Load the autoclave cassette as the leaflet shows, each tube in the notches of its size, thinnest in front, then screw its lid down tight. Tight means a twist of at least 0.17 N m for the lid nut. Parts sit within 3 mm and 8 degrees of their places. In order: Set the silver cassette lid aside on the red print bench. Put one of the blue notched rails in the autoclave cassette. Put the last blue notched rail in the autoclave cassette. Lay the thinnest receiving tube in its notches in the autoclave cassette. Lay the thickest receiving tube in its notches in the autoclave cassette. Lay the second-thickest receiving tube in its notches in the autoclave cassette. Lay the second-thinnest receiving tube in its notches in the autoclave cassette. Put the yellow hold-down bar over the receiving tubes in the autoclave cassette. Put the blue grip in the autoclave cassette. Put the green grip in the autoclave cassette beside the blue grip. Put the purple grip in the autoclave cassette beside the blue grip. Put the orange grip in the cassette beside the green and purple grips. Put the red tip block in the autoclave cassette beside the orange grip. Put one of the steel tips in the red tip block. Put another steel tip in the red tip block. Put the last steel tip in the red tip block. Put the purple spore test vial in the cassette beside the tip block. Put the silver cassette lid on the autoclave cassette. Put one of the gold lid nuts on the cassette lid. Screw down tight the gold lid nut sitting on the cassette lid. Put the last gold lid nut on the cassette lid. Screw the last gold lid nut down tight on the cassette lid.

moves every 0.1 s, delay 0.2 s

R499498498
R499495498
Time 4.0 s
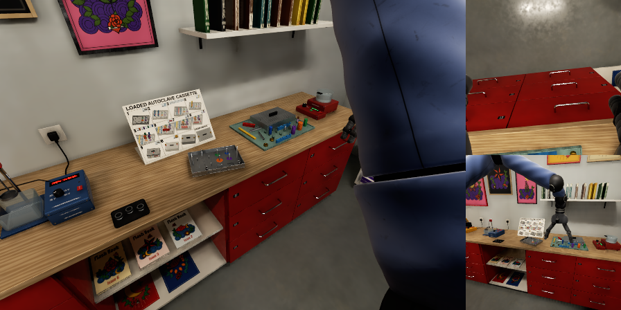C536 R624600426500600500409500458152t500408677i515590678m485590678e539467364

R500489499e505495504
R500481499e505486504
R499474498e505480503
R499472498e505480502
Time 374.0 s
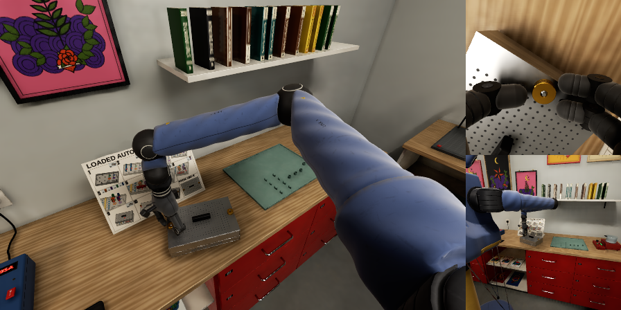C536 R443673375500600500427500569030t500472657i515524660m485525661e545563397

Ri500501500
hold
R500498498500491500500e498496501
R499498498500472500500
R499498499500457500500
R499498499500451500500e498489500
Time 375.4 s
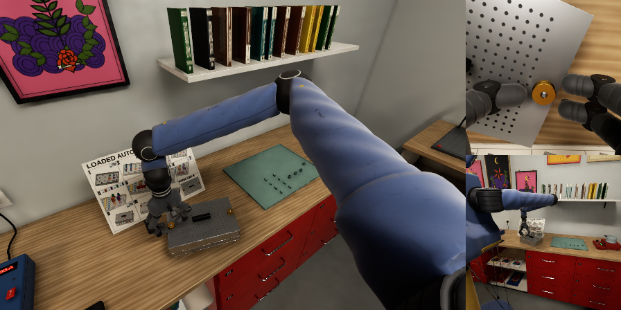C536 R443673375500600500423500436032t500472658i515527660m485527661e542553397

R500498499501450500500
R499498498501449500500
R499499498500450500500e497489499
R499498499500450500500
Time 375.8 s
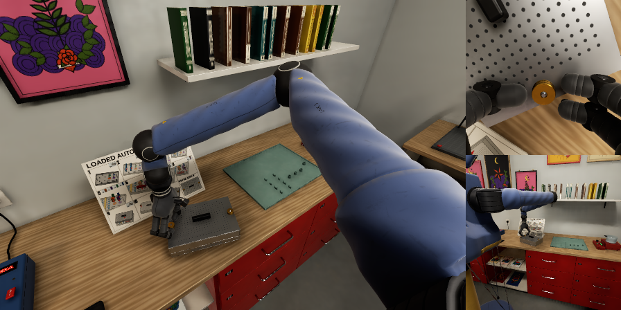C536 R443673375500600500486500401032t500472658i515527660m485527661e541547397

R500498499500450500500e496486498
R500499498500449500500
R499498499500450500500
R500498499500451500500e496487498
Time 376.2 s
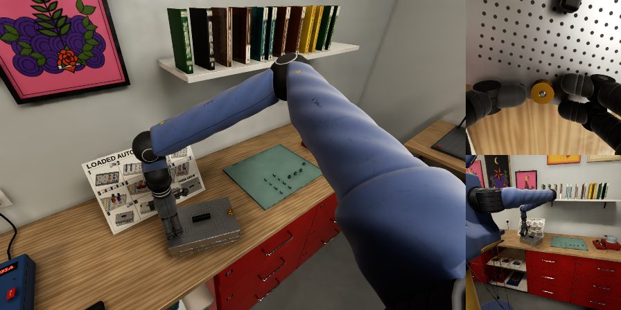C536 R443673374500600500556500417032t500472658i515527660m485527661e539542396

R500498500500450500500
R499499499500450500500
R499499499500449500500e494486497
R499498499500450500500
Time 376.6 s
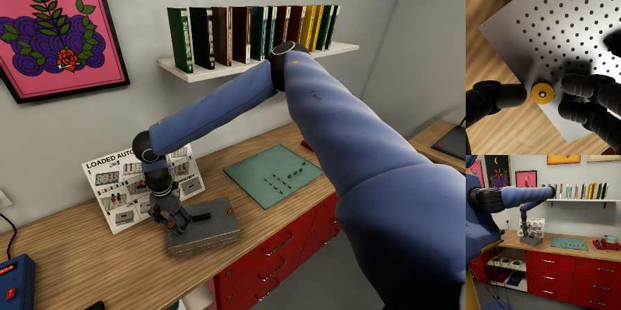C536 R443673375500600500597500475032t500472658i515527660m485527661e536535395

R500498499500450500500
R500498498500450500500e493485496
R500498498500450500500
R499498499500449500500
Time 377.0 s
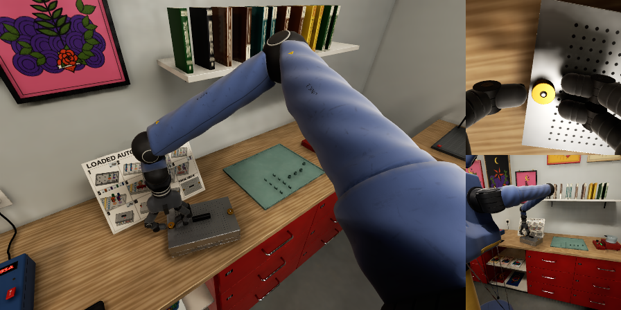C536 R443673375500600500589500547032t500472658i515527660m485527661e533529393

R499499499500451500500e492486495
R500499499500466500500
R500498498500486500500
hold
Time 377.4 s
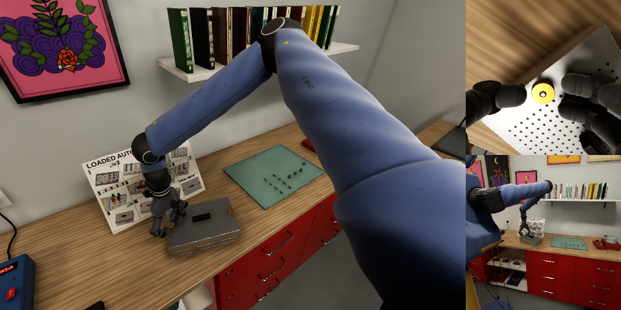C536 R443673375501600500535500594032t500472658i515527660m485527661e529522391

hold
R499499499
Rt500504500i500496500m500495499
R499499499t500505500i500495500m500494499
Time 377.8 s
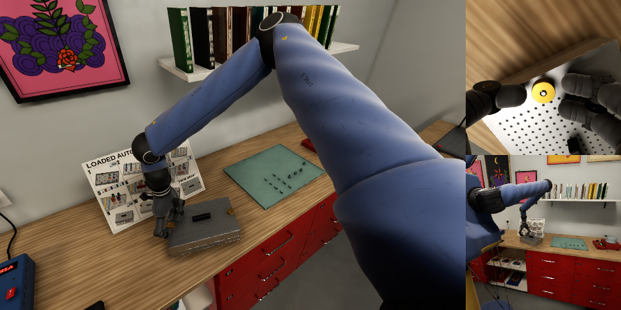C536 R443672375500600500523500597032t500472658i515527660m485527661e528520390

hold
Rt500503500i500495500m500495500
Rt500502500i500495500m500495500
Rt500503500i500495500m500495500
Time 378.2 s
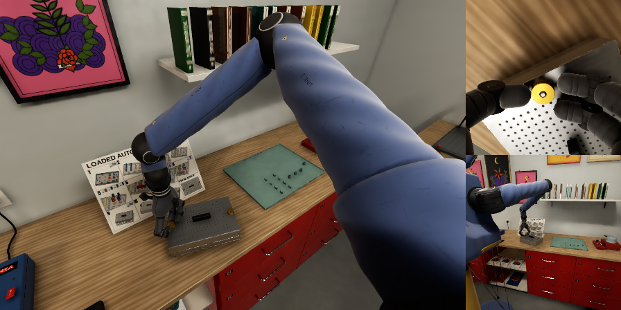C536 R443672375500600500523500597023t500476658i515522660m485522660e528521390

Rt500498500i500495500m500495500
Ri500495500m500495500
Ri500495500m500495500
Rt500501500i500501500m500499500
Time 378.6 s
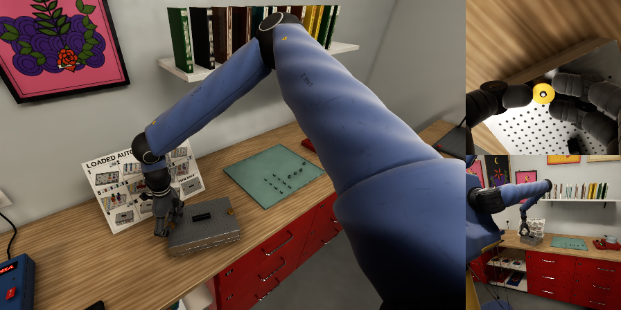C536 R443672375500600500523500597016t500478659i515517660m485516660e528521391

Rt500508497i500496498m500496497
Rt500515493i500491495m500491494
R499499498500504500500t500517491i500487493m500486492
R499499499500521500500t500514492i500488493m500487492
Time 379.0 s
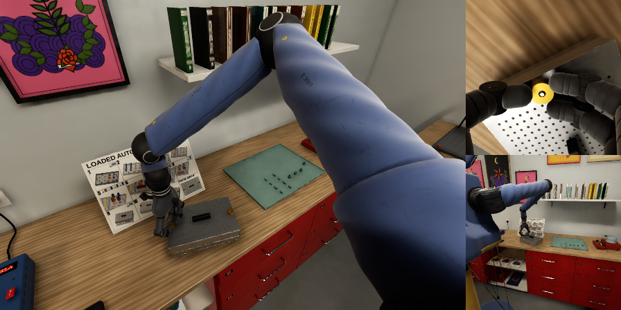C536 R443672375500600500523500597014t500478658i515515660m485515660e528520390

R499499499500540500500t500512494i500489494m500488493
R499499499500550500500t500513493i500488493m500486492e510517506
R499499499500553500500t500515491i500486492m500485491
R499499499500552500500
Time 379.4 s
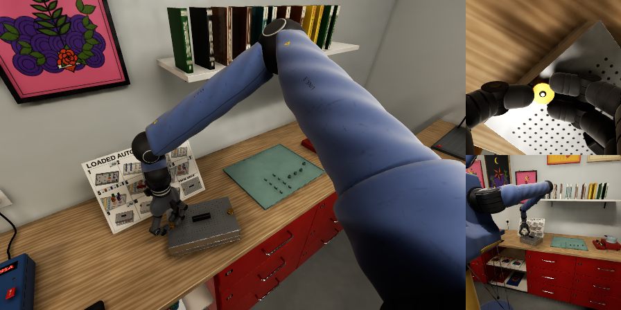C536 R443672375500600500558500581013t500479658i515515660m485515661e530524392

R499499499500550500500t500515492e509518505
R499499499500550500500
R499499499500550500500
R499499499500550500500e505517503
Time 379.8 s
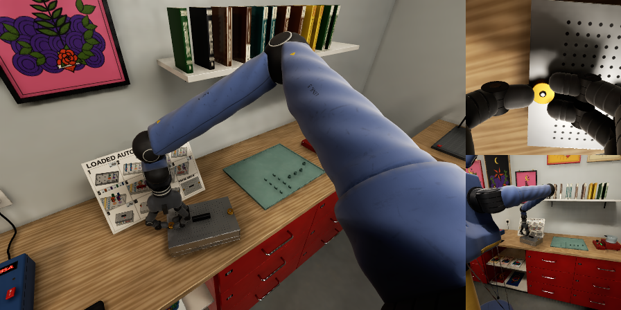C536 R443672375500600499598500521013t500479658i515515660m485515661e534531394

R499499499500549499500
R499499499500549500500
R499499499501550500500
R499499499500550500500e505514502
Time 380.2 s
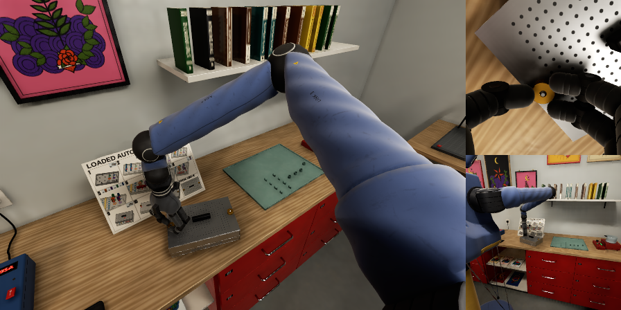C536 R443673375500600499587500451013t500480658i515515660m485515661e537537395

R499499499500550500500
R499499499500550500500
R499499499500550500500
R499499499500550500500e503514501
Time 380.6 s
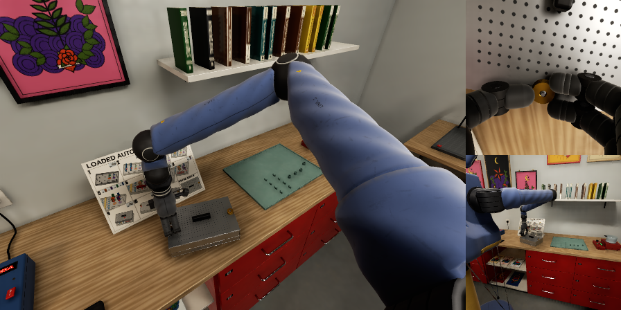C536 R443672375499600500533500406013t500480658i515515660m485515661e539542396

R499499499500550500500
R499499499500550500500
R499499499500546500500e500503500
R499499500500539500500e496490499
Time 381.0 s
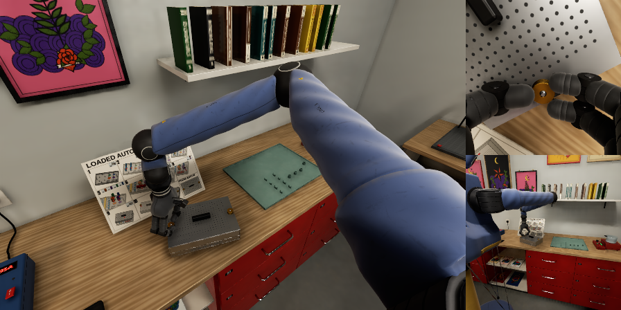C536 R443672375499600500462500408013t500480658i515515660m485515661e541548397

R499499500500532500500
R499499500500530500500e500504500
R499499500500530500500
R499499499500530500500e500499500
